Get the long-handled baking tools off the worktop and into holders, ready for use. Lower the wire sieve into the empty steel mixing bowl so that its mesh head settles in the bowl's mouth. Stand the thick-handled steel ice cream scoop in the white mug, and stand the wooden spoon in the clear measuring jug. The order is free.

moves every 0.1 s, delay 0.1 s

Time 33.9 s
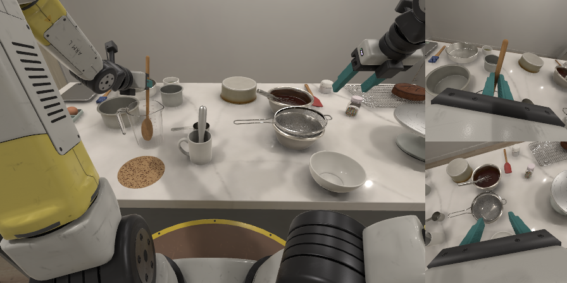C537 R593561387501582558600500498066e606511261 L444577433517546587598500481011e442488307

L500505499
hold
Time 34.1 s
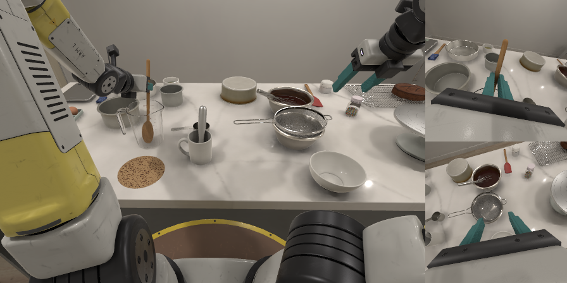C537 R593561387501582557600500498066e606511261 L444579433516547587598500482011e442488309

L499500499
hold
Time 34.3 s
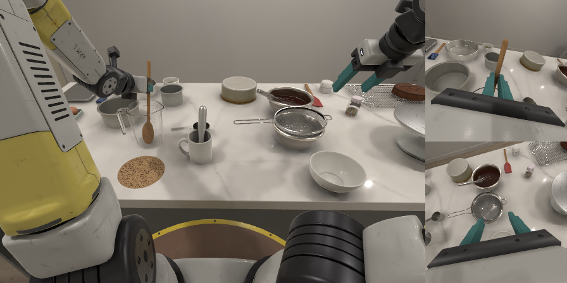C537 R593561387501582557600500498066e606511261 L444580433516547587598500482011e442489309

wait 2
L499499499500501500540
L499499499500501500540
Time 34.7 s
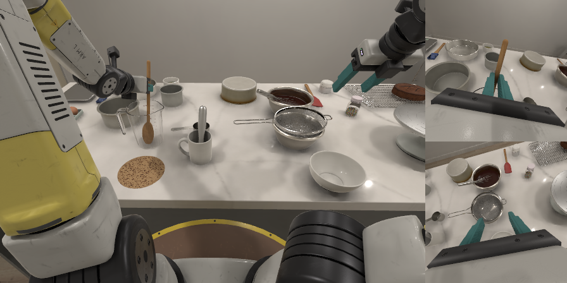C537 R593561388501582557600500498066e606511261 L444580433517547587598500481011e442489310

L500499499500500500540
L500499499500500500540
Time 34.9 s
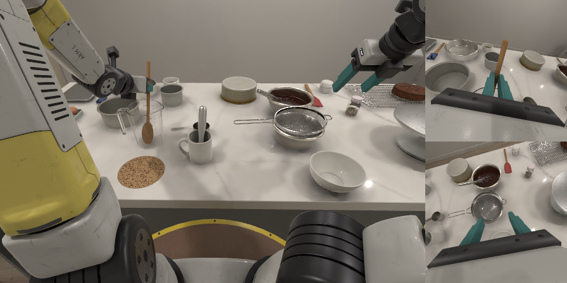C537 R593561388501582557600500498066e606511261 L444580433517547587598500481011e442489310

L500499498500500500540
L499499499500500500531
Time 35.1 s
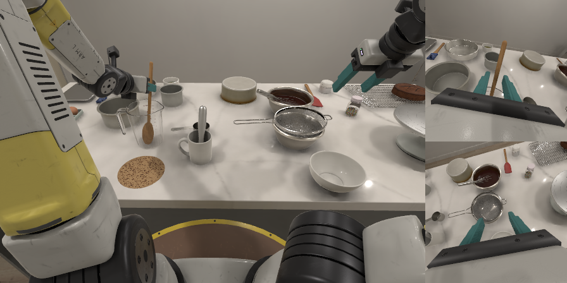C537 R593561387501582557600500498066e606511261 L444580433517547587598500481045e442489310

hold
hold
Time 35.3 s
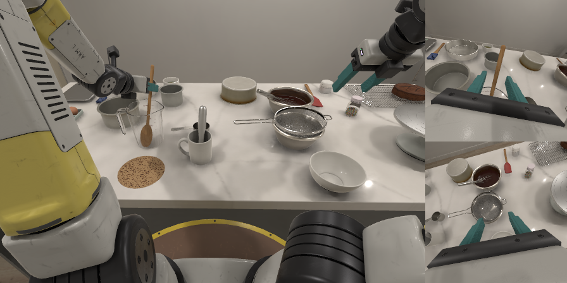C537 R593561387501582557600500498066e606511261 L444580433517547586598500481051e442489309

hold
hold
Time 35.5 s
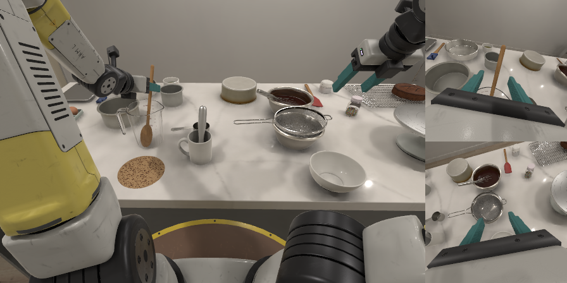C537 R593561387501582557600500498066e606511261 L444580433517547586598500481065e442489310

L499498496
L498495491
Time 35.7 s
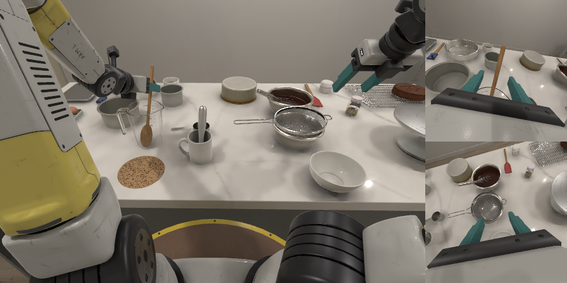C537 R593561388501582557600500498066e606511261 L444580433517547586598500481065e442489310

L496489483
L494483474
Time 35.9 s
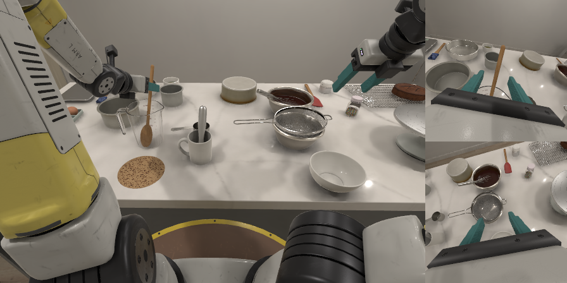C537 R593561387501582557600500498066e606511261 L444578431517547586598500481065e442488308

L492478472498500500500
L491477475496500501500
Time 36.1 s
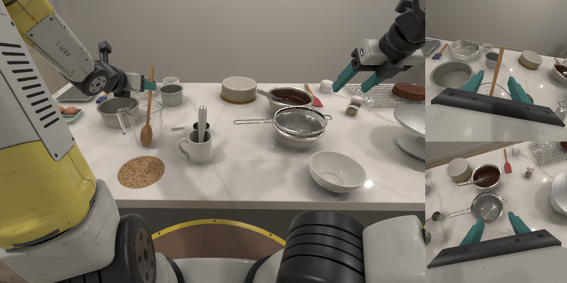C537 R593561387501582557600500498066e606511261 L442574425517548586598500481065e443486301

L490476479494500501500
L489477484493500501500
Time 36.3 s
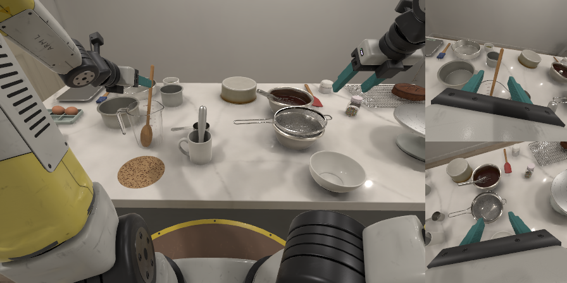C537 R593561388501582557600500498066e606511262 L440569420517551585598500481065e444485293

L489480490493500501500
L489482493492500501500
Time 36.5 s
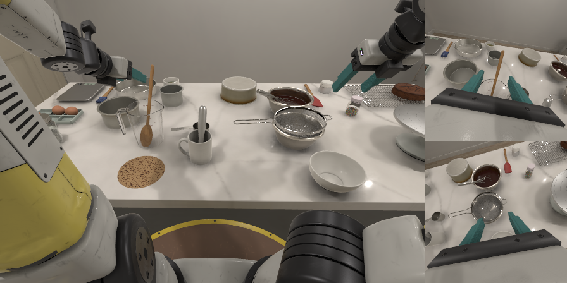C537 R593561388501582557600500499066e606511262 L438564417516555582598500481065e445484287

L490483494492500502500
L491487494493500502500
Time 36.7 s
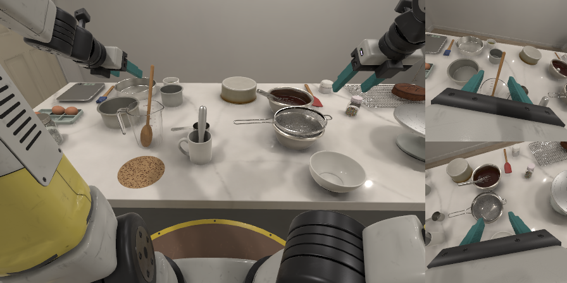C537 R593561388501582557600500498066e606511262 L436560416515560578598500481065e446484285

L493491495495500501500
L495495497
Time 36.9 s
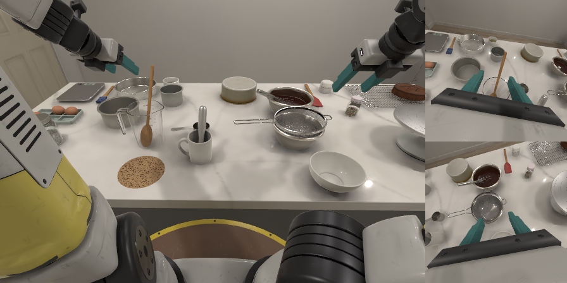C537 R593561388501582557600500498066e606511262 L434557415515564576598500481065e446484284

hold
hold
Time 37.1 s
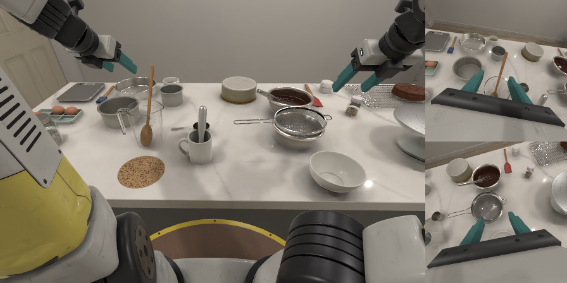C537 R593561388501582557600500498066e606511262 L433557415514565575598500481065e447484284

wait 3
L500501499
hold
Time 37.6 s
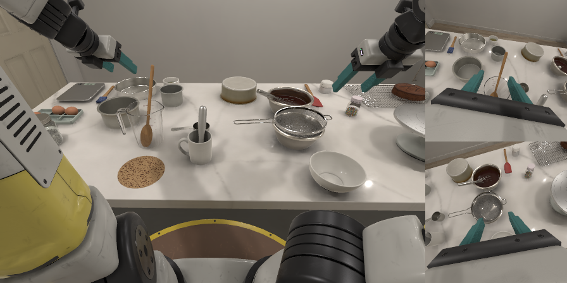C537 R593561388501582557600500498066e606511262 L433557415514565575598500481065e447484284

hold
hold
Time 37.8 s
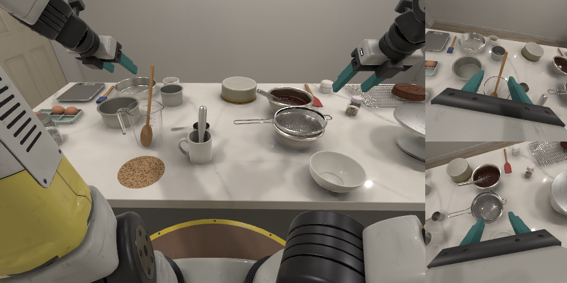C537 R593561388501582557600500498066e606511262 L433557415514565575598500481065e446484284

hold
hold
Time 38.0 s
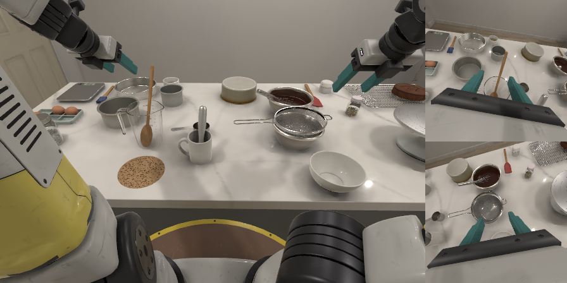C537 R593561388501582557600500498066e606511262 L433557415514565575598500481065e446484284

hold
hold
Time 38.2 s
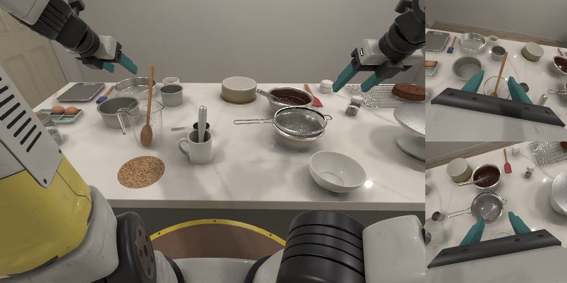C537 R593561388501582557600500498066e606511262 L433557415514565575598500481065e446484284

hold
hold
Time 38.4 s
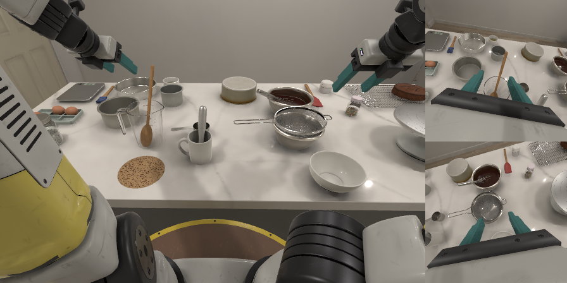C537 R593561388501582557600500498066e606511262 L433557415514565575598500481065e446484284

done
